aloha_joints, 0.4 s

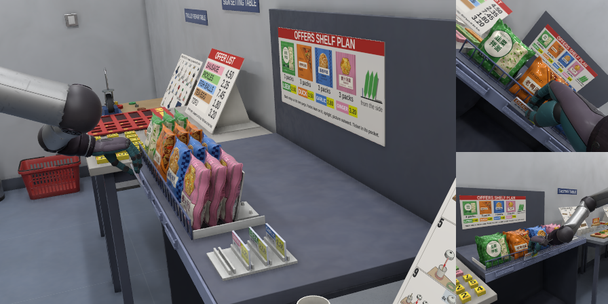R joints -1 114 67 90 0 -86 -72, 516 356 43, 46 1 -89, 88 11 46, 0, tips 15 39 125, 21 55 125, 4 53 125, -13 51 121, -27 51 109. Torso joints 891. Base. Camera 343 -1134 527, 28 91 -30, 95 -31 -8
[-0.013, 1.994, 1.171, 1.564, -0.001, -1.498, -1.250, 0.00, 0.015, 0.039, 0.125, 0.021, 0.055, 0.125, 0.004, 0.053, 0.125, -0.013, 0.051, 0.121, -0.027, 0.051, 0.109, 0.891, 0.000, 0.000, 0.000]

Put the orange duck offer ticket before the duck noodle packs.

[-0.005, 1.993, 1.166, 1.571, -0.002, -1.497, -1.248, 0.00, 0.014, 0.049, 0.121, 0.021, 0.048, 0.123, 0.005, 0.049, 0.123, -0.012, 0.050, 0.120, -0.027, 0.051, 0.109, 0.891, 0.000, 0.000, 0.000]
